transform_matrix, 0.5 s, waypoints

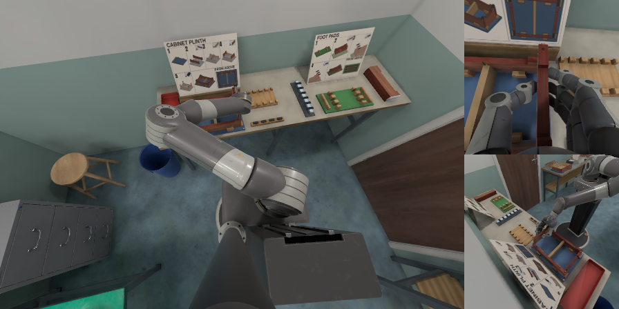R 679 91 123, 71 4 -71, 11 -99 4, 12, tips 0 -18 175, 30 17 178, 0 17 178, -30 17 178. Base. Camera -3 154 903, 37 -2 -93, -6 -100 0
matrix: 0.699 0.106 0.707 0.679 0.106 -0.993 0.044 0.091 0.707 0.044 -0.706 0.123; gripper: 0.012; thumb: 0.000 -0.018 0.175; index: 0.030 0.017 0.178; middle: 0.000 0.017 0.178; ring: -0.030 0.017 0.178
base: 0.000 0.000 0.000

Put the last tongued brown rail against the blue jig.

matrix: 0.699 0.106 0.707 0.679 0.105 -0.993 0.044 0.091 0.707 0.043 -0.706 0.106; gripper: 0.000; thumb: 0.000 0.006 0.164; index: 0.030 0.003 0.172; middle: 0.000 0.003 0.172; ring: -0.030 0.002 0.172
